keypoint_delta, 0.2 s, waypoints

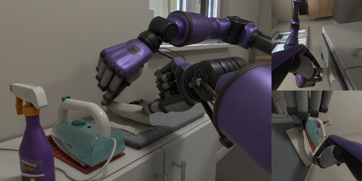R -107 210 875, -52 82 23, -50 -7 -86, 0, tips 27 70 218, 30 92 221, 11 78 110, -18 75 98, -39 73 89. L 47 209 760, -71 47 53, -50 19 -84, 0, tips 26 -70 216, 30 -92 217, 11 -79 110, -18 -75 98, -39 -73 89. Camera 1112, 0 20 98, 100 1 0

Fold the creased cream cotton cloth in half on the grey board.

R503497503501498509496498501t502530488i504468487m500500500r499500500l501499501 L504498505498498498498499498t503478492i503519492m500501501r500500499l501500500
